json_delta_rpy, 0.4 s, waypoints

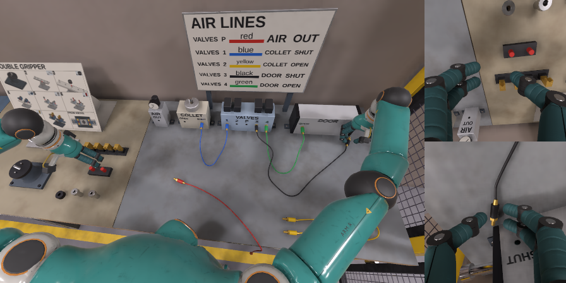R 578 -591 38, 8 -1 -100, 29 96 1, 21, tips 0 -20 146, 12 18 147, -12 18 146. L 348 321 164, 10 -1 -99, 16 99 1, 40, tips 0 29 145, 12 -28 147, -12 -28 146. Base. Camera 106 -171 732, 51 14 -85, 13 -99 -8

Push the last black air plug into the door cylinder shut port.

{"right": {"position": {"x": 0.4, "y": -0.7, "z": -9.4}, "rotation": {"roll": 0.6, "pitch": 0.1, "yaw": -1.2}, "thumb": {"thumb_x": 0.0, "thumb_y": 0.1, "thumb_z": 0.2}, "index": {"index_x": 0.0, "index_y": 0.1, "index_z": 0.0}, "middle": {"middle_x": 0.0, "middle_y": 0.2, "middle_z": -0.2}}, "left": {"rotation": {"roll": -0.1, "pitch": -0.1, "yaw": 0.0}, "grip": 0.31, "thumb": {"thumb_x": 0.0, "thumb_y": 0.1, "thumb_z": 0.0}, "index": {"index_x": 0.0, "index_y": -0.5, "index_z": -0.1}, "middle": {"middle_x": 0.0, "middle_y": 0.4, "middle_z": -0.1}}, "base": {"forward": -0.1, "left": 0.0, "turn_left": 0.0}}
